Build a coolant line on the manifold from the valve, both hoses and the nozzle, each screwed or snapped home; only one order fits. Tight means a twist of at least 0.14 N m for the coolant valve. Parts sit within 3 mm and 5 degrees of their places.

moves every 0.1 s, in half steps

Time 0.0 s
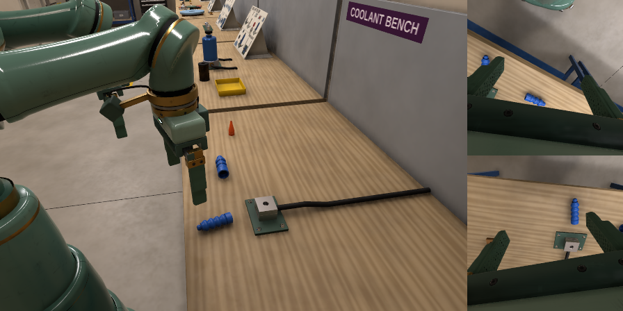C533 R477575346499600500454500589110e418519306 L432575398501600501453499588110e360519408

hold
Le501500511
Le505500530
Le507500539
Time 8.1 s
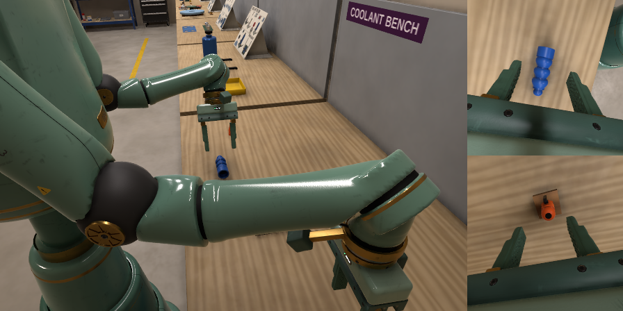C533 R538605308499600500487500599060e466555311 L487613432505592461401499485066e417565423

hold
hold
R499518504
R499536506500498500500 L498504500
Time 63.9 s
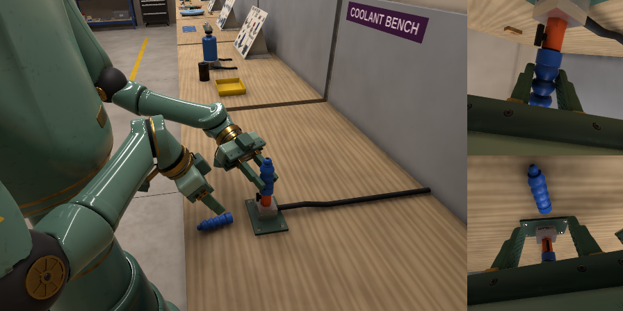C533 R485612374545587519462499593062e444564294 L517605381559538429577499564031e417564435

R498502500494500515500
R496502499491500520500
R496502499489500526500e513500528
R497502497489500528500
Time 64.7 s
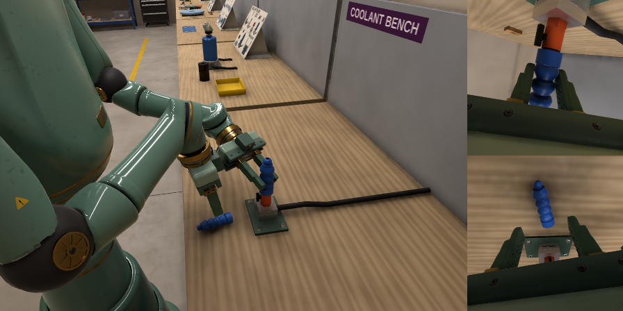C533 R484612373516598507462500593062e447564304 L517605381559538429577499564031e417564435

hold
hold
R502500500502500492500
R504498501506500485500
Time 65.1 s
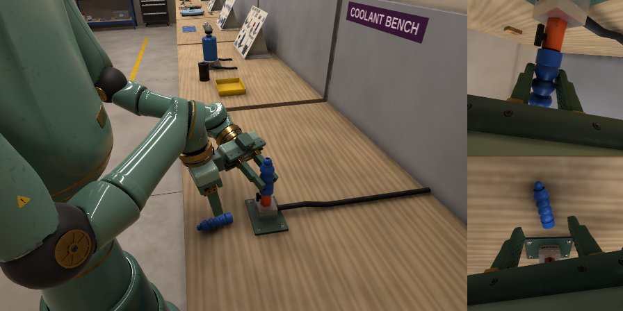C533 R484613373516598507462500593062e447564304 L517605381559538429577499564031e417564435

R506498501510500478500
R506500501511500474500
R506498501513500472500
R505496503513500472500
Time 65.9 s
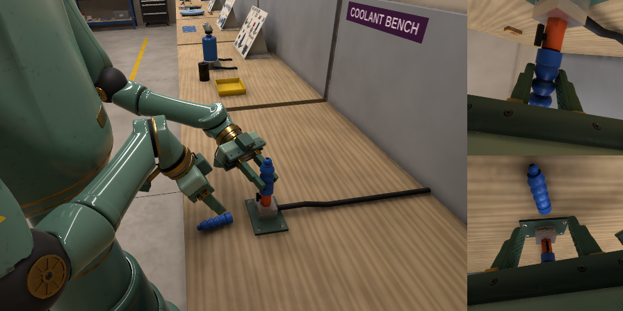C533 R486612374545587519461499592062e444564294 L517605381559538429577499564031e417564435

hold
hold
R500500500497502505500
R498502500492502515500
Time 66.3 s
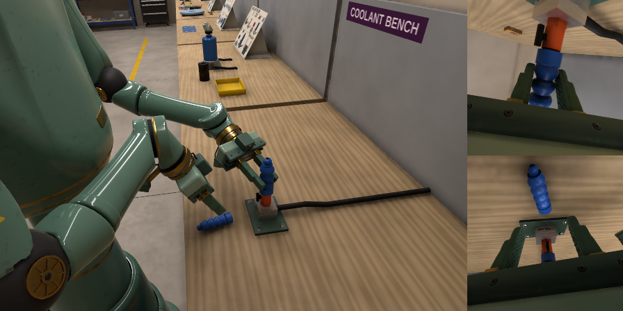C533 R485612374544588519462499592062e444564295 L517605381559538429577499564031e417564435

R496502499490500522500e511500521
R495500497489500526500e512498524
R495500497489500528500e509500529
R492502498489500526500
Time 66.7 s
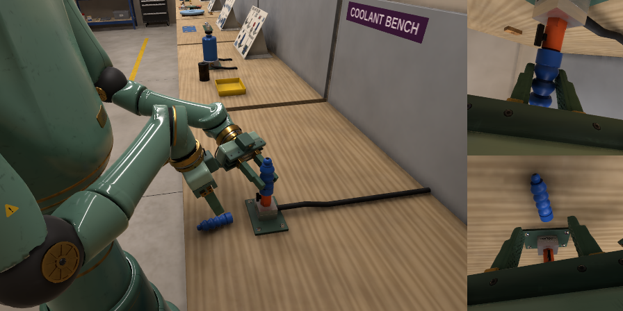C533 R484612374527596512462499593062e446564300 L517605381559538429577499564031e417564435

R494500499491500520500
R497498497492500515500
R498498500496500509500
hold
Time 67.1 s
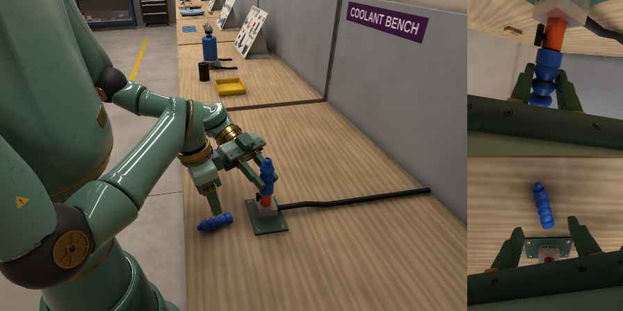C533 R483612374515599506462500593062e446564305 L517605381559538429577499564031e417564435

hold
hold
R502502499504500493500
R504502499506500485500
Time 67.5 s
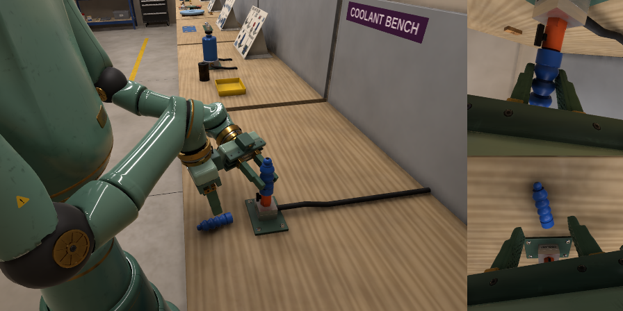C533 R483612374517598507462500593062e446564304 L517605381559538429577499564031e417564435

R504500499509500480500
R506500501511500474500
R506498501511500472500
R506498501513500474500
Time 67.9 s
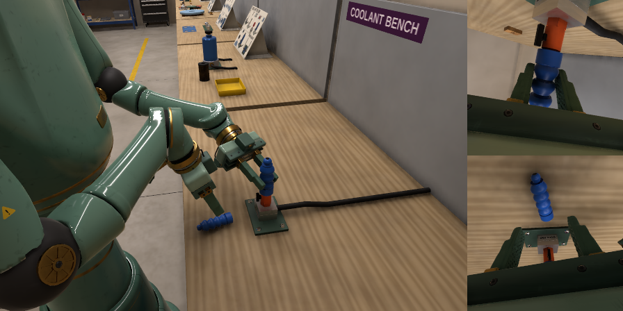C533 R484612374534593514462500593062e444564298 L517605381559538429577499564031e417564435

R506498501511500480500
R504498501508500484500
hold
hold
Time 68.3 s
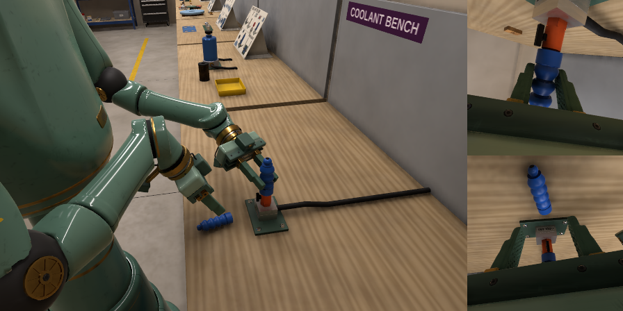C533 R485612374545587519462499593062e443564294 L517605381559538429577499564031e417564435

hold
R500502498496500507500
R499502498494500515500
R498500500491500520500e512500519
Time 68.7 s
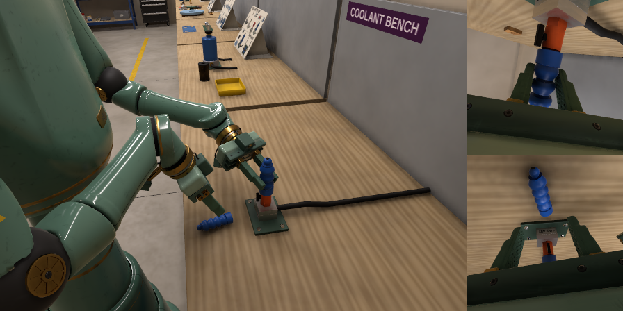C533 R485613374540590517462499593062e444564296 L517605381559538429577499564031e417564435

R496500499487500526500
R497500497489500528500
R495500497489500526500
R494500499490500522500
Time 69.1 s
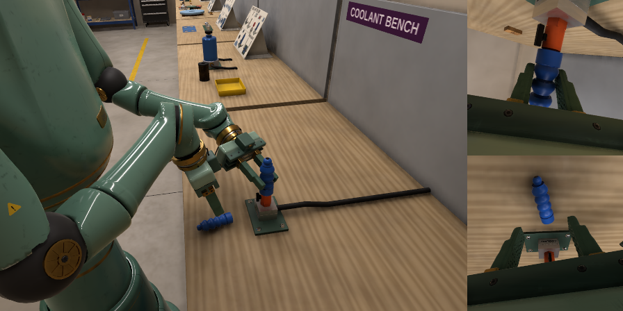C533 R484612373522597510462499593062e446564302 L517605381559538429577499564031e417564435

R496502499492500516500
hold
R500498500500500502500
hold
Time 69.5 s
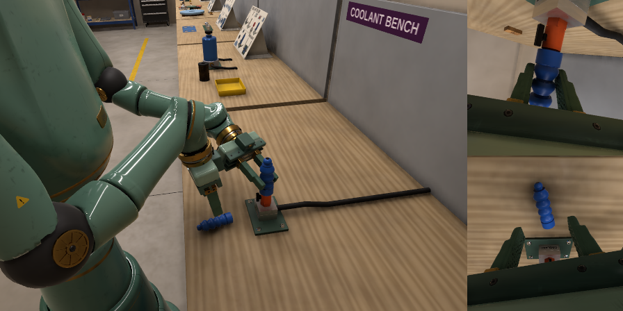C533 R484613373515599506462500593062e446564305 L517605381559538429577499564031e417564435

R500500500
hold
R502500500504500493500
R504500501506500485500
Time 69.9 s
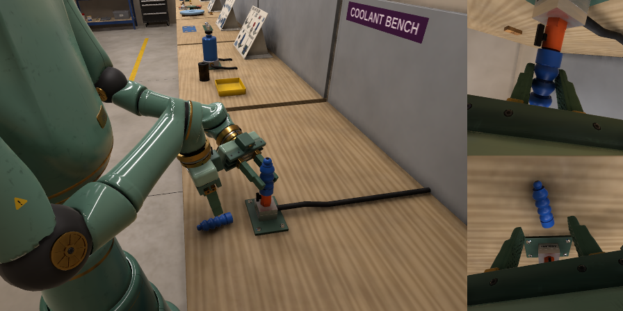C533 R484612374519598508462500593062e446564304 L517605381559538429577499564031e417564435

R504500499509500480500
R506500500510500476500
R506498501513500472500
R506498501513500472500
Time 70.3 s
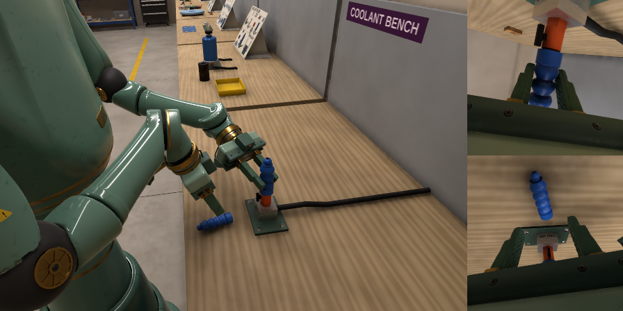C533 R485613374536592516462499593062e444564298 L517605381559538429577499564031e417564435

R504498501509500480500
R504498501506500485500
R502498500
Re507496496
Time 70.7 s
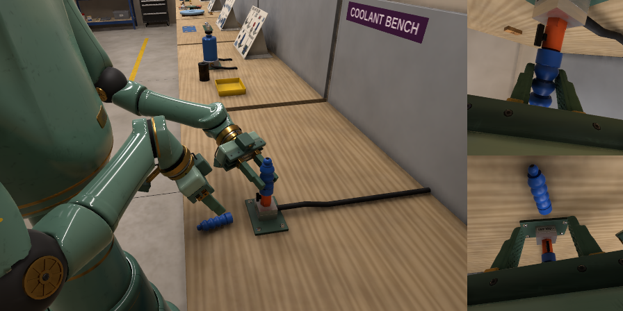C533 R485612374545587519462499593062e443564295 L517605381559538429577499564031e417564435

hold
hold
R500502500499500506500
R499502498495500513500
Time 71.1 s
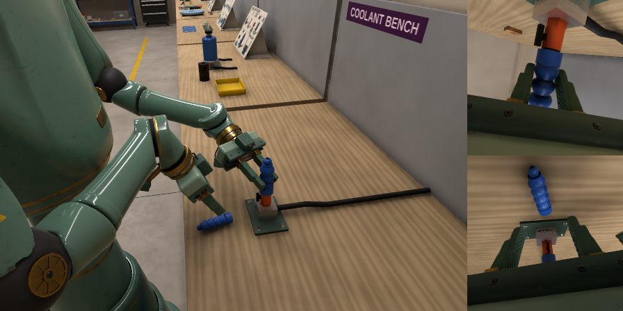C533 R485613374543588519462499593062e444564295 L517605381559538429577499564031e417564435

R497500497491500520500
R495500497489500526500
R495502497489500528500
R495502497489500526500
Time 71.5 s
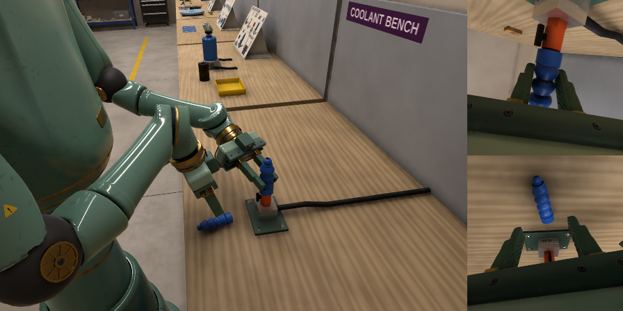C533 R484613373527596512462499593062e445564300 L517605381559538429577499564031e417564435

R494500499490500522500
R496498499494500517500
hold
R500500498498500501500
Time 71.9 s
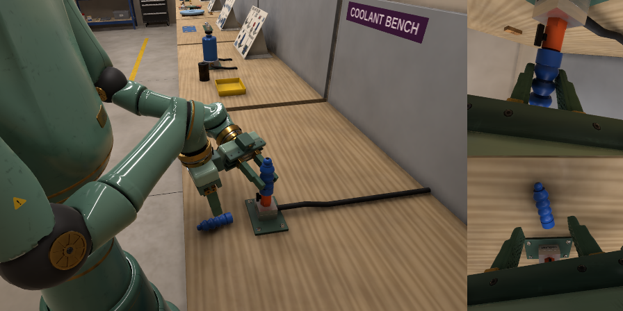C533 R483612373515599507462499593062e446564304 L517605381559538429577499564031e417564435

hold
R502500500500500500500
hold
hold
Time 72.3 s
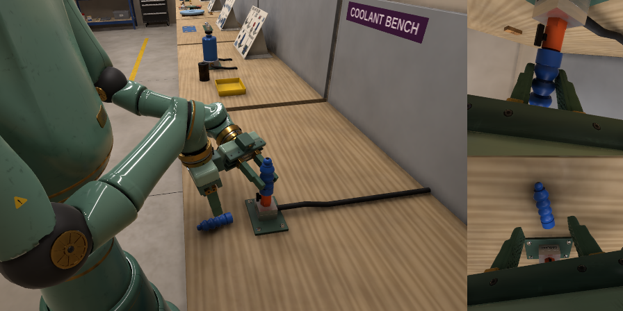C533 R484612373515599507462499593062e446564305 L517605381559538429577499564031e417564435

R502498500504500493500
R504498501506500485500
R504500501509500480500
R506500501510500476500
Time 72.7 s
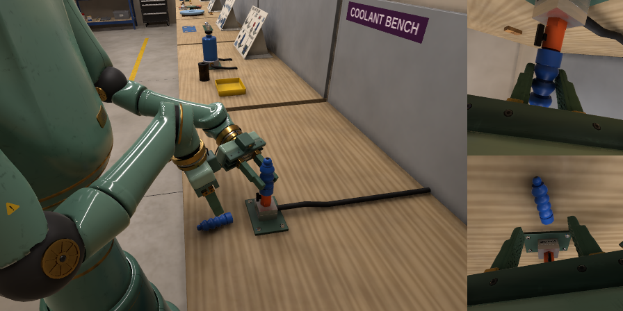C533 R484612374526596512462499593062e445564301 L517605381559538429577499564031e417564435

R506498501511500472500
R506496501513500474500
R504498501509500480500
R501498502506500485500e503498482
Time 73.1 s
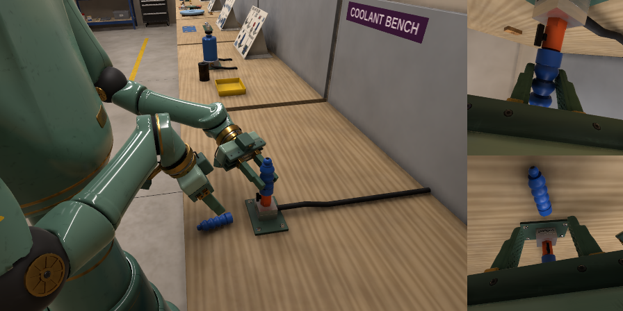C533 R485612374541589518462499593062e443564296 L517605381559538429577499564031e417564435

R502498500504500491500e505498489
hold
hold
hold
R498502500496500507500
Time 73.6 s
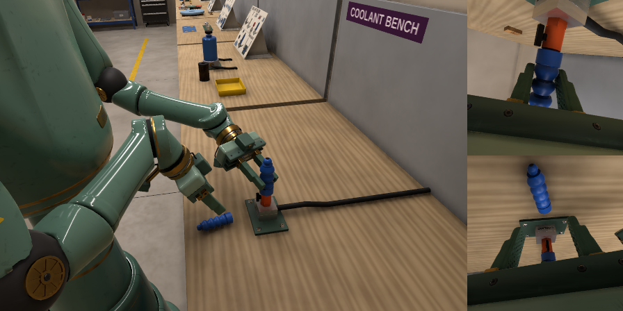C533 R485612374545587520462499592062e444564294 L517605381559538429577499564031e417564435

R499502498494500515500
R499502498491500520500
R494502499489500526500
R494502499489500528500
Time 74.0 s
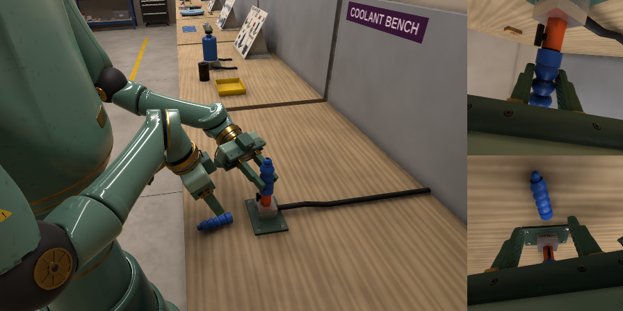C533 R484612374531594514462499593062e444564299 L517605381559538429577499564031e417564435

R495502497487498526500
R497500497490500522500
R499500498494500517500
hold
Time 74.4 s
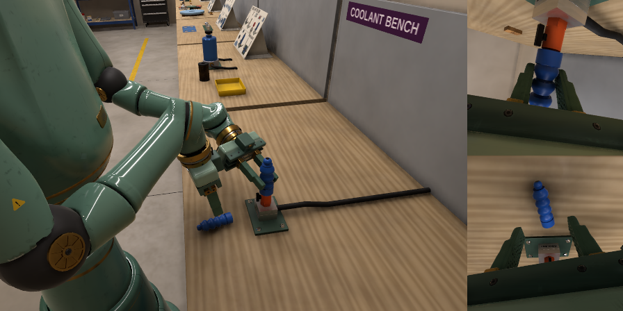C533 R484612373515599507462499592062e446564305 L517605381559538429577499564031e417564435

hold
R500498500
hold
R500500500
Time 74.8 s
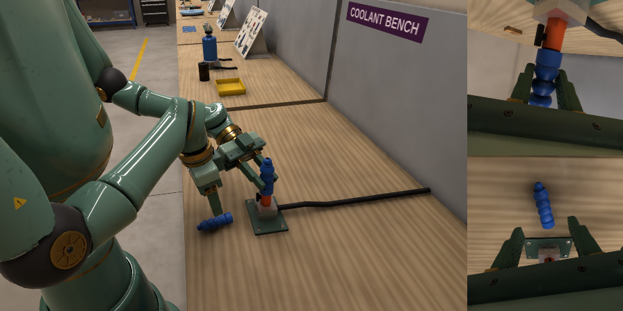C533 R484612373515599507462499592062e446564305 L517605381559538429577499564031e417564435

R502500500501500494500
R504500501505500487500
R504500501509502480500
R504498501511502474500e496498466
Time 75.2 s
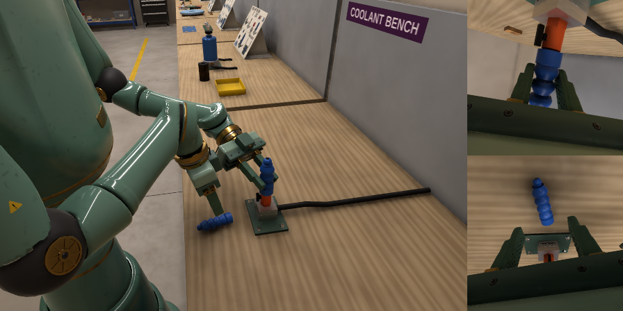C533 R484613374523597510462499593062e445564302 L517605381559538429577499564031e417564435

R503498503511500472500
R506498501511500472500
R506498501510500478500
R503498503508500485500
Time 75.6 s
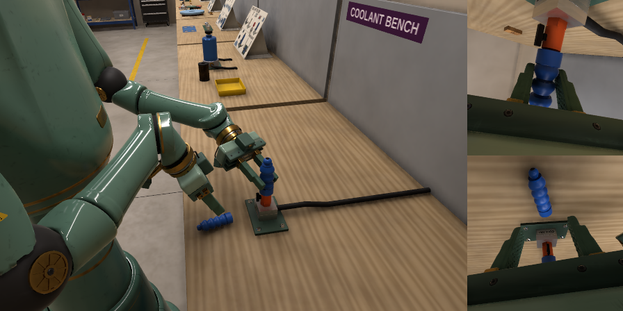C533 R485612374542589517462500593062e444564296 L517605381559538429577499564031e417564435

R502498500504500493500
hold
R500500500
hold
hold
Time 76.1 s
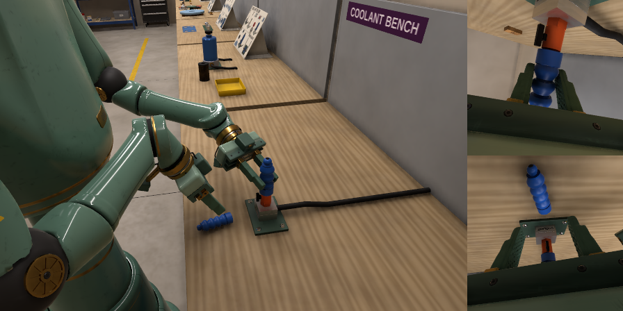C533 R485612374545587519462499593062e443564295 L517605381559538429577499564031e417564435

R499500498499500506500
R499502498495500513500
R497502497491500520500
R495502497489498526500
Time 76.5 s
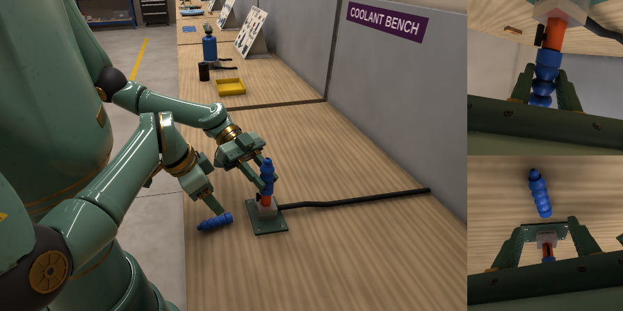C533 R485612374537592515462499593062e444564297 L517605381559538429577499564031e417564435

R495500497489498528500
R495500497489500528500
R496500499490500522500
R498500500492500515500
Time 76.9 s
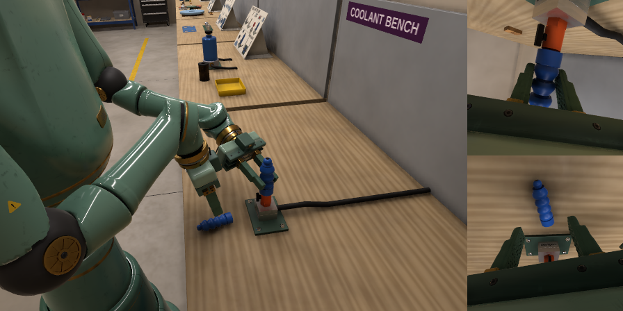C533 R483612373518598508462499592062e445564304 L517605381559538429577499564031e417564435

R499500498496500507500
hold
hold
hold
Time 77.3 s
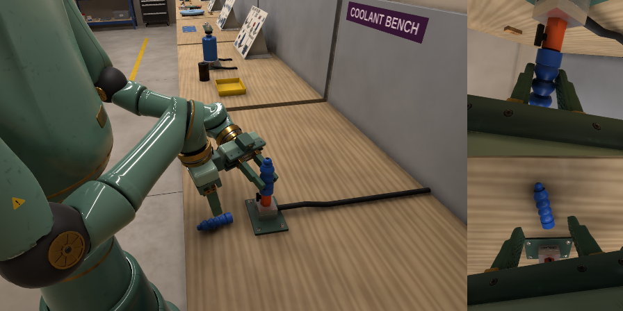C533 R483612373515599507462499592062e445564305 L517605381559538429577499564031e417564435

R502500500501500494500
R504498501505500487500
R506498501510500478500e502500469
R508500502511500474500
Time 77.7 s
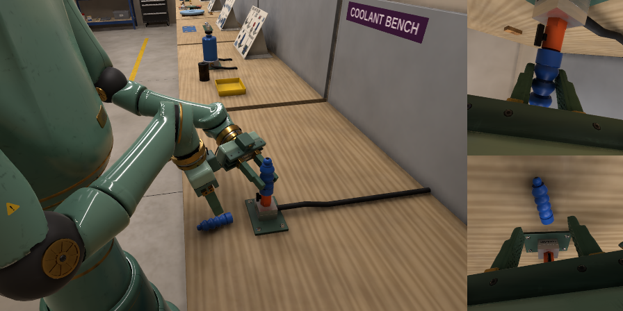C533 R484612374527596511462500592062e445564302 L517605381559538429577499564031e417564435

R508498502513500472500
R506498501513500474500
R504498501509500480500
R503498503508500485500
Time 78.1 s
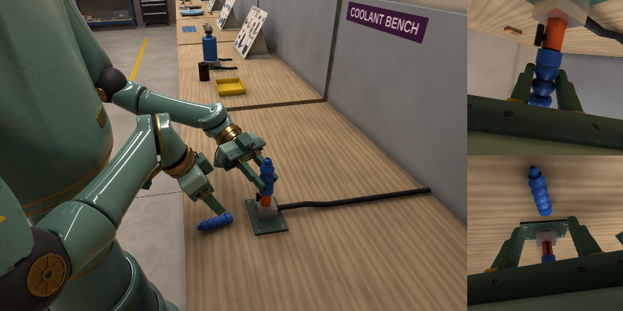C533 R485612374542589518462499592062e444564296 L517605381559538429577499564031e417564435

R502500500504500491500
hold
hold
hold
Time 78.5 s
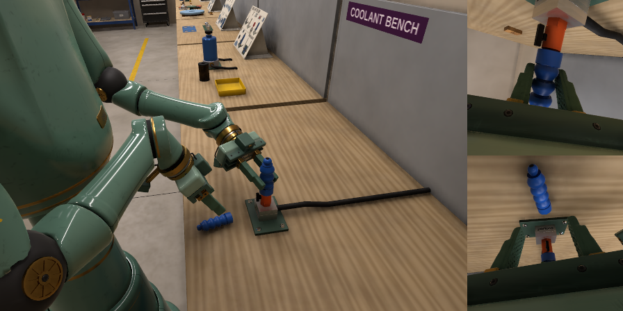C533 R485612374545587520462499592062e443564295 L517605381559538429577499564031e417564435

R500500500496500507500
R498500500494500515500
R497502497491500520500
R495502495489502526500
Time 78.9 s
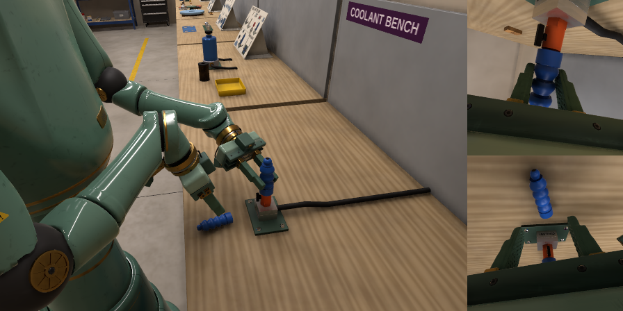C533 R485612374534593515462499592062e444565297 L517605381559538429577499564031e417564435

R495500497489502528500e510500532
R495500497489500528500
R496500499490500522500
R496500499492500515500
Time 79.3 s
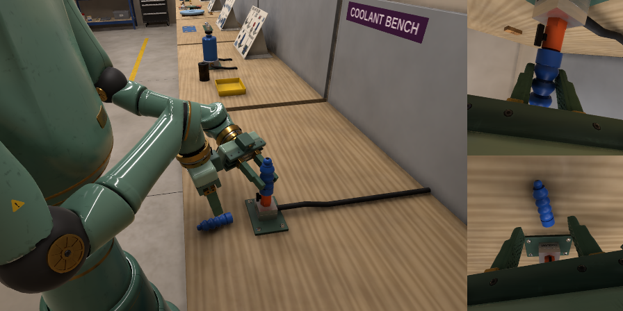C533 R484612373517598507463499593062e445564304 L517605381559538429577499564031e417564435

R498500500496500507500
hold
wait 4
R500498500
hold
